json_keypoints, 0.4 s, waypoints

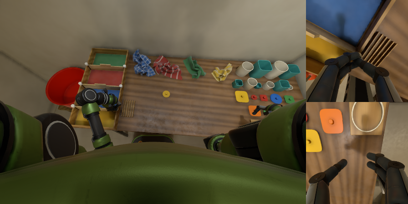R 259 -610 126, 0 0 -100, -100 -2 0, 45, tips 0 -32 146, 12 30 147, -12 30 147. L 338 240 90, 0 0 -100, 35 -94 0, 0, tips 0 0 142, 12 -3 144, -12 -1 145. Base. Head 0 69. Camera 87 -1 836, 36 0 -93, 0 -100 0
{"right": {"points": [258.5, -610.5, 246.2, 291.1, -609.7, 126.3, 226.3, -610.8, 126.1], "thumb": [0.0, -31.6, 145.6], "index": [11.5, 30.2, 146.8], "middle": [-11.5, 30.2, 146.8]}, "left": {"points": [337.5, 239.6, 209.7, 341.3, 230.5, 89.7, 334.2, 249.2, 89.7], "thumb": [0.0, -0.3, 142.4], "index": [11.5, -2.8, 144.2], "middle": [-11.5, -0.8, 144.6]}, "base": [0.0, 0.0, 0.000], "head": [0.000, 1.200]}

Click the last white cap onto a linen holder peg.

{"right": {"points": [258.7, -610.5, 246.4, 291.5, -609.6, 126.5, 226.4, -610.7, 126.4], "thumb": [0.0, -31.9, 145.6], "index": [11.5, 30.0, 146.7], "middle": [-11.5, 30.0, 146.7]}, "left": {"points": [337.4, 238.8, 214.5, 341.3, 229.7, 94.5, 334.2, 248.4, 94.6], "thumb": [0.0, -18.6, 130.9], "index": [11.5, 11.7, 136.7], "middle": [-11.5, 14.8, 135.8]}, "head": [0.000, 1.199]}
